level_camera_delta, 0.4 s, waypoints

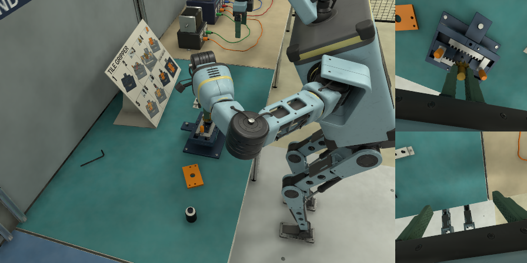R 136 625 1227, 0 100 0, 30 0 96, 110. L -20 747 840, 0 100 -1, 5 1 100, 15. Base. Camera 880, -5 70 71, 100 7 0

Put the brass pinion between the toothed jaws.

R500499500500500500500 L495527503500500501485 B500500500
